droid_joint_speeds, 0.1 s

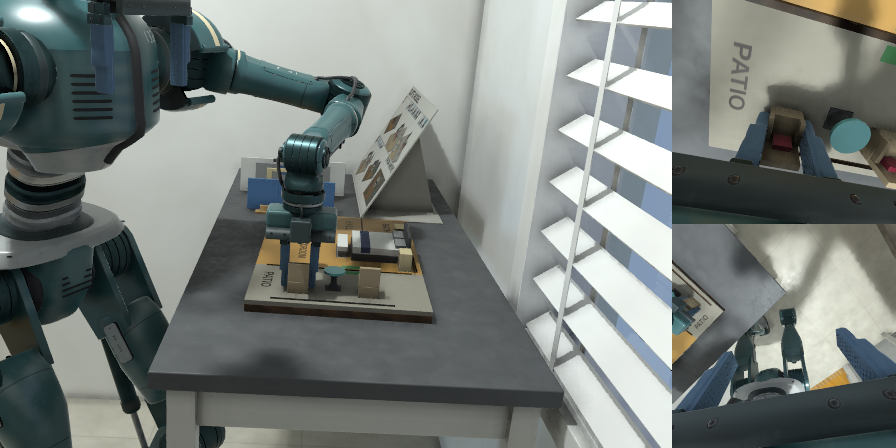R joints 110 41 -65 116 -57 115 -95, 316 -156 379, 0 0 -100, 0 -100 0, 110. L joints 74 44 -94 120 -108 83 16, 362 147 40, 0 0 -100, 88 48 0, 33. Torso joints 384. Base. Camera 915 -788 487, -44 84 -31, 87 48 7

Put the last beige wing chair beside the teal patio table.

[0.00, 0.00, 0.00, 0.00, 0.00, 0.00, 0.00, 0.00, 0.00, 0.00, 0.00, 0.00, -0.01, 0.00, 0.00, 0.57, 0.001, 0.000, 0.000, 0.00]
